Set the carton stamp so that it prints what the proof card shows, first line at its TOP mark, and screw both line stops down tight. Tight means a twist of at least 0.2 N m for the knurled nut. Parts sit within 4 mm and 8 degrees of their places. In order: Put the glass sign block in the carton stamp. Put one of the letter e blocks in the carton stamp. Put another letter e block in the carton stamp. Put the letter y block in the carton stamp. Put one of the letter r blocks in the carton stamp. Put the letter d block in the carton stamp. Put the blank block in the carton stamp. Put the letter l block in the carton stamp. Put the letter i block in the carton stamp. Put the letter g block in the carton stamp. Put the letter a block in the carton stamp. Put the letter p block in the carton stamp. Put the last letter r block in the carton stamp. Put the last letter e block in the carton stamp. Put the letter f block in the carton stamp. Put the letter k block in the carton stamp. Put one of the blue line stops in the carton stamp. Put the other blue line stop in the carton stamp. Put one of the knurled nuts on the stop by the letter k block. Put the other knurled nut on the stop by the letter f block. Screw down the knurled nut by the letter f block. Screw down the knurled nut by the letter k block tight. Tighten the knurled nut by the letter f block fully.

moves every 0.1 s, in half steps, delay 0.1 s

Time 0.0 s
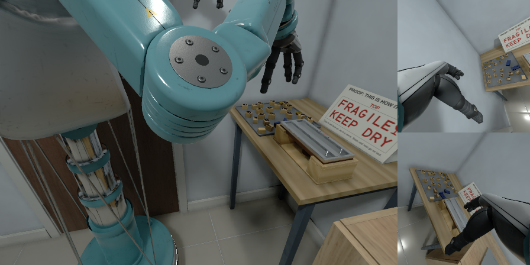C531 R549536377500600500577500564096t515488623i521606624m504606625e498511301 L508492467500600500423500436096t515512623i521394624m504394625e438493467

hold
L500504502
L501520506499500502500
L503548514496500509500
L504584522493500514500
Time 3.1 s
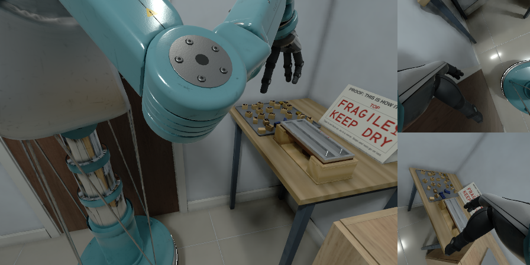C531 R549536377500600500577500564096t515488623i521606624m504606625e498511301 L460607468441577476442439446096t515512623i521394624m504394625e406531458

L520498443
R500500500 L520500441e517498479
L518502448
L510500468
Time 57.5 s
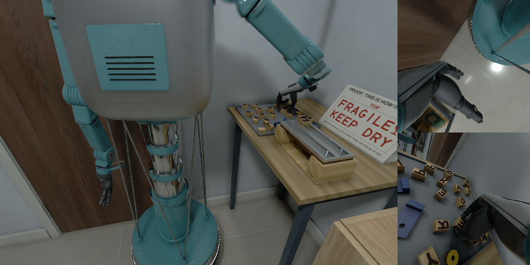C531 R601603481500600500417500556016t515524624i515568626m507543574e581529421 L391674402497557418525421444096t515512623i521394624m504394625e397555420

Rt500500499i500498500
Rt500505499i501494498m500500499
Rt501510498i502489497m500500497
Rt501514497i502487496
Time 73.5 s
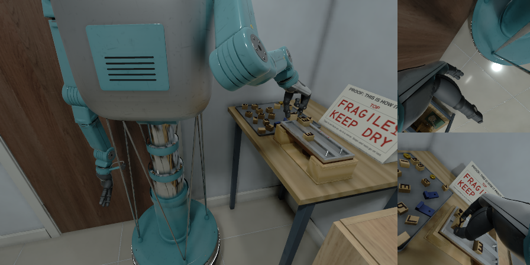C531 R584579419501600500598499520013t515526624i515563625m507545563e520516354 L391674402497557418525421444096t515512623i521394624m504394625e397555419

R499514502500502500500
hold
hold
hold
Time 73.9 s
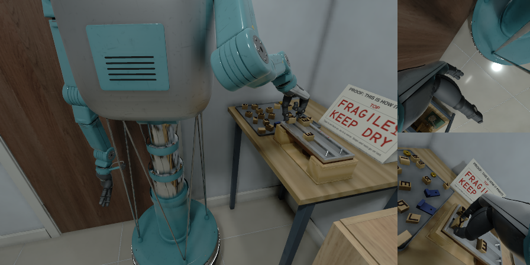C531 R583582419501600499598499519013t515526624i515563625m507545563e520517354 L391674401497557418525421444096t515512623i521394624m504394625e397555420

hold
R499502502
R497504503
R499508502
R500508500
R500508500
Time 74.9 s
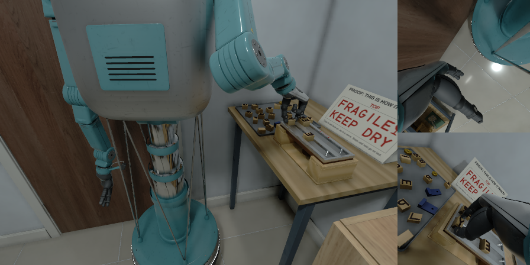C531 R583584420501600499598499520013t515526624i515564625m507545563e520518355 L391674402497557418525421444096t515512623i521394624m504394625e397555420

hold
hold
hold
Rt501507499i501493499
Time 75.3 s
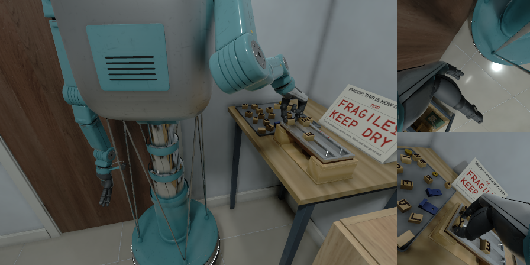C531 R583584420501600499598499520013t515526624i515564625m507545563e520519356 L391674402497557418525421444096t515512623i521394624m504394625e397555420

Rt501500500i500499500
Rt500499500i500501500
Rt500498500i500501500
Rt500498500i500502500
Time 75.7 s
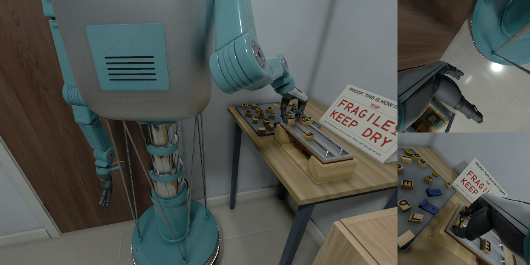C531 R583584421501600499598499520015t515525624i515566626m507545563e520519356 L391674402497557418525421444096t515512623i521394624m504394625e397555420

Rt500497500i500502500
Rt500497500i500503499
Rt500499500i500503500m500500501
Ri500503500m500499505
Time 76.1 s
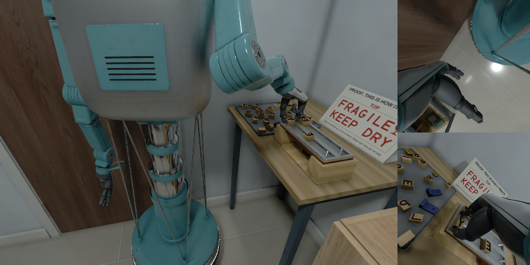C531 R583584421501600499598499520019t515522624i515568625m507545563e520519356 L391674402497557418525421444096t515512623i521394624m504394625e397555420

Rm500498507
Rm500498508
Rm500500506
Rm500500502
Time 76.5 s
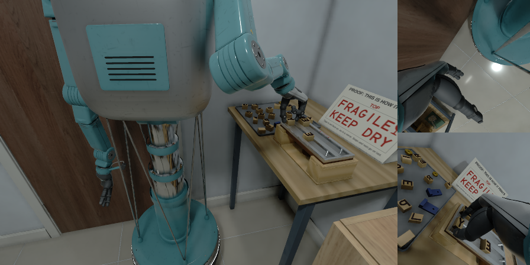C531 R583584421501600499598499520019t515523624i515571626m507543570e520519356 L391674402497557418525421444096t515512623i521394624m504394625e397555420

Rm500500502
Rm500500502
R500496500
R502488500e511490493
R502478500
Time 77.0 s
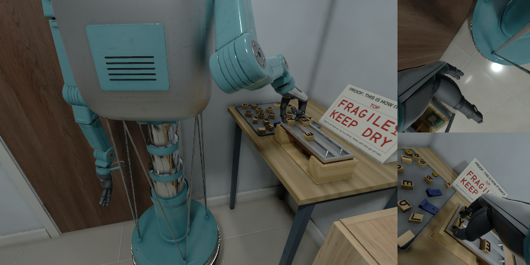C531 R583584421501600499598499520019t515523624i515571626m507543574e520519356 L391674402497557418525421444096t515512623i521394624m504394625e397555420

R500468500
R501464504500496500500
R502468510500492500500
R504478509500492500500
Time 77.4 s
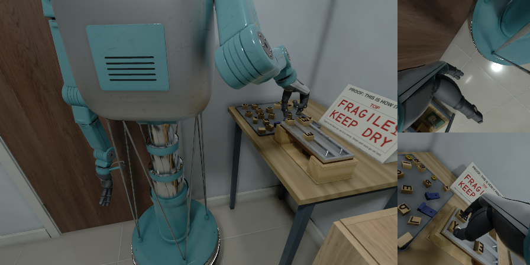C531 R583577421501600499598499521019t515523624i515571626m507543574e522515353 L391674402497557418525421444096t515512623i521394624m504394625e397555419

hold
hold
hold
hold
R504498517500486502500t500498500i500502500
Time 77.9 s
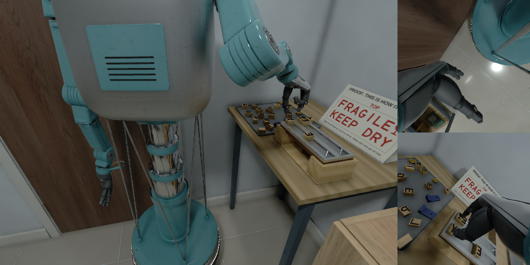C531 R583575422501600499597499524019t515523624i515571626m507543574e524514353 L391674402497557418525421444096t515512623i521394624m504394625e397555419

R511498534500472502500t500495500i500504500
R517500541500466500500
R519502541500466500500
R517502541500466500500e554494509
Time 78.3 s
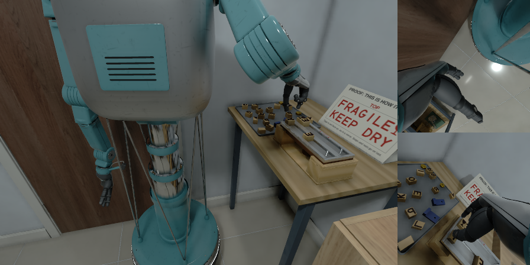C531 R586575428501600499592500539025t514519624i515574626m507543574e533512353 L391674402497557418525421444096t515512623i521394624m504394625e397555419

R517502541500464500500e545502513
R519504541500464502500e541508514
R519506541500466502500e544508518
R519508541502466500500e544506520
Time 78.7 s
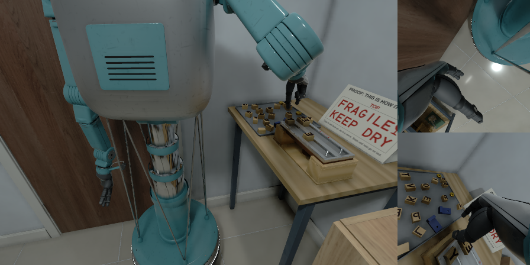C531 R589576436500600499579501562026t514518624i515575626m507543574e544512355 L391674402497557418525421444096t515512623i521394624m504394625e397555420

R517512541502466500500e543506522
R517518541500466500500e544510526
R518524539500466500500e544510528
R516526539500466500500e545508530
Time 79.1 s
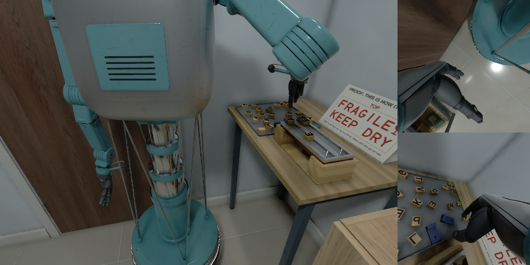C531 R593578445500600499560500580026t514518624i515575626m507543574e553513360 L391674402497557418525421444096t515512623i521394624m504394625e398555421

R514526540500466502500e545506532 Le499500494
R513526542500466502500e546506536
R514526540502466500500e545506538 Le499500494
R516524539502464500500e543506540
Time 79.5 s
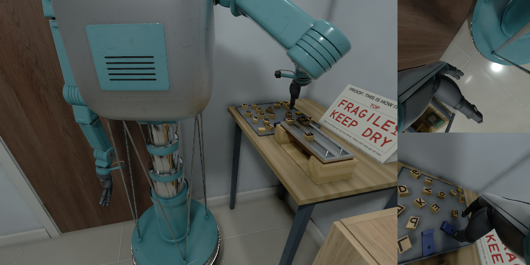C531 R596584454499600499538501592026t514518624i515575626m507543574e563515367 L391674401497557418525421444096t515512623i521394624m504394625e398555421

R516524537500466500500e542508543
R518524539500466500500e537510546 Le500500498
R518524539500466500500e531516550
R518524537500468500500
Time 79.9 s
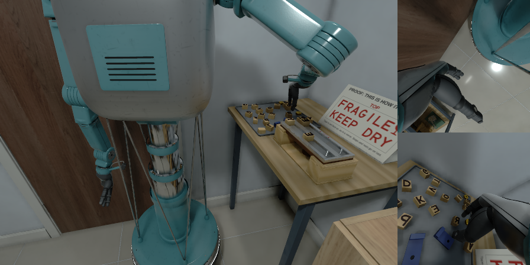C531 R600589462500600500514500599026t514518624i515575626m507543574e572517376 L391674402497557418525421444096t515512623i521394624m504394625e397555419

R514524531500474500500
R509526520500482500500
R502526510
R499518504
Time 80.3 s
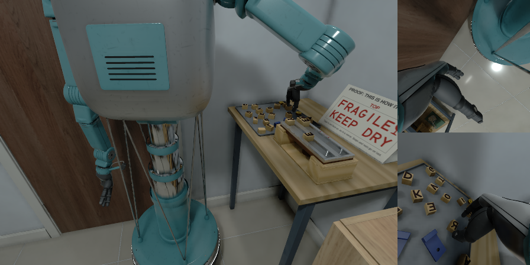C531 R603595469499600500495500600026t514518624i515575626m507543574e577519386 L391674402497557418525421444096t515512623i521394624m504394625e398555421

hold
R500500500
hold
R500500500
R500508500500498500500
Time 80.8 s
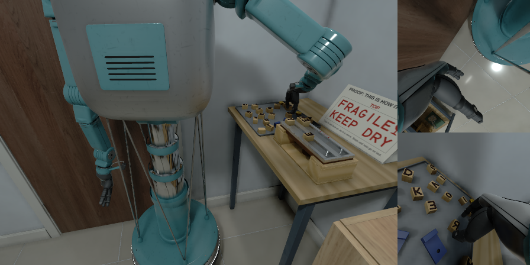C531 R603597469499600500494500600026t514518624i515575626m507543574e577521387 L391674402497557418525421444096t515512623i521394624m504394625e398555421

R500514500
R500518500
R500520500
R500518500
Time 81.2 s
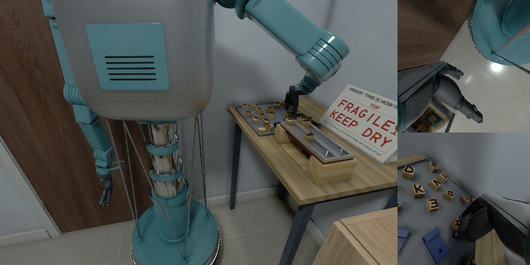C531 R603600469499600500493500600026t514518624i515575626m507543574e577522388 L391674402497557418525421444096t515512623i521394624m504394625e398555421

R500514500
R501510498
R500506498
R500502500
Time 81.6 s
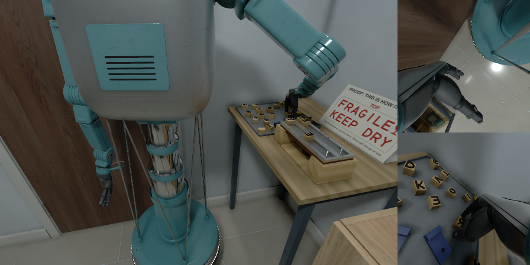C531 R603603469499600500493500600026t514518624i515575626m507543574e576524389 L391674402497557418525421444096t515512623i521394624m504394625e398555421

hold
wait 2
Rt501507500i500494500
hold
Ri500494500
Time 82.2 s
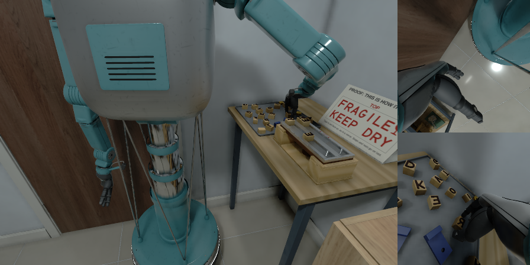C531 R603603469499600500493500600022t515520624i515573626m507543574e576524389 L391674402497557418525421444096t515512623i521394624m504394625e398555421

Rt500505500i500493500
Rt500504500i500493500
Rt499504500i500493500
Rt500502500i500496499
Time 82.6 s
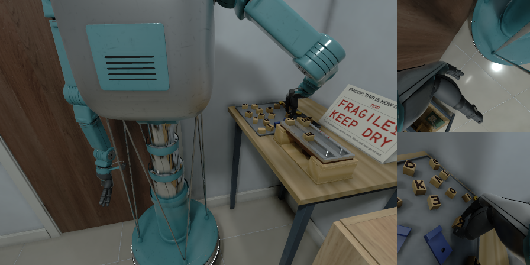C531 R603603469499600500493500600014t515526625i515566626m507543574e576524389 L391674402497557418525421444096t515512623i521394624m504394625e398555421

Rt500507498i501492497m500500499
Rt501512497i502488496m500500497
Rt501514496i502487496
Rt501515496i502487496m500500497
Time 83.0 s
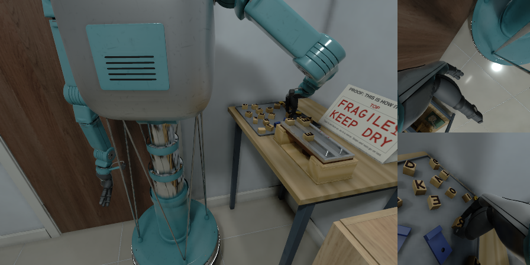C531 R603603469499600500493500600013t515526624i515564625m507543572e576524389 L391674402497557418525421444096t515512623i521394624m504394625e398555421

Rm500500497
Rm500500497
Rt501513497m500500497
hold
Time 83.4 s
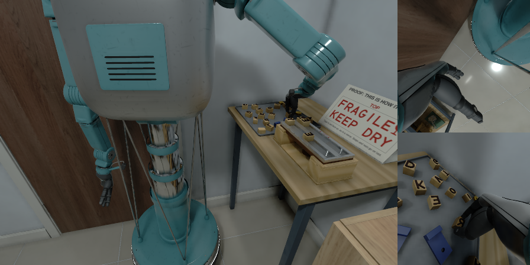C531 R603603469499600500493500600012t515527624i515564625m507543569e576524389 L391674402497557418525421444096t515512623i521394624m504394625e398555421

R498488500m500500497
R498468500
R499450494500506500500m500500497
R495440479500516500500
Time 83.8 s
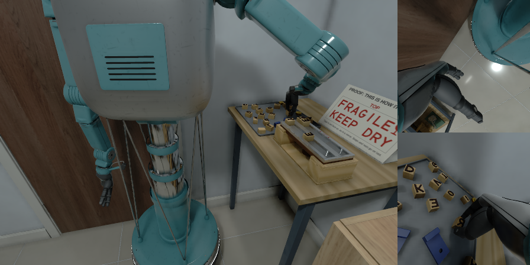C531 R602598469500600500494500600012t515526624i515564625m507543566e577522388 L391674402497557418525421444096t515512623i521394624m504394625e398555421

R489444466500526500500
R483458459500532500500t502514496m500501498e462490440
R482468455500536500500e440514443 Le498500492
R482470453500536500500e427522449
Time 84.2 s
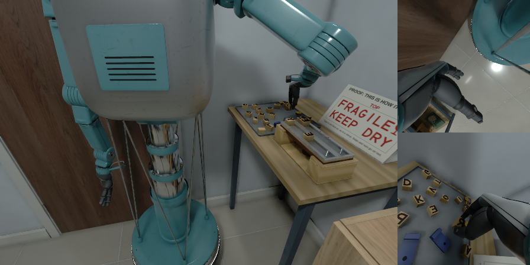C531 R600588462500600500513500599012t515527624i515564625m507544563e573517377 L391674401497557418525421444096t515512623i521394624m504394625e397555419

R482472453500536502500
R483474451499536502500
R484474453498536500500e441500462
R484472455500536500500 Le498500492
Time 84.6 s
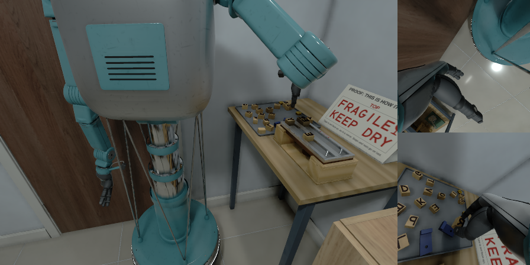C531 R596582452499600500539500592013t516527624i515564625m507544563e558520367 L391674402497557418525421444096t515512623i521394624m504394625e398555421

R484474453500536500500
R483478451498536500500
R483484451498536500500
R485490450500538500500
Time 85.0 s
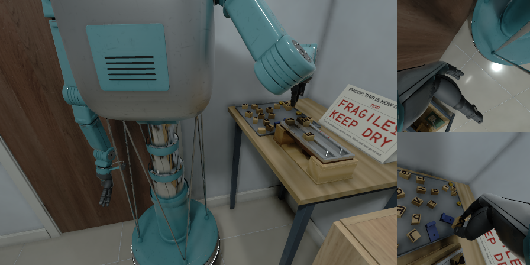C531 R593576441499600500563501578013t516527624i515564625m507544563e544521360 L391674401497557418525421444096t515512623i521394624m504394625e397555420

R485496450500538500500
R485498450498536500500
R485500450498536500500e439498495
R485500448498536500500e448486491 Le500500500
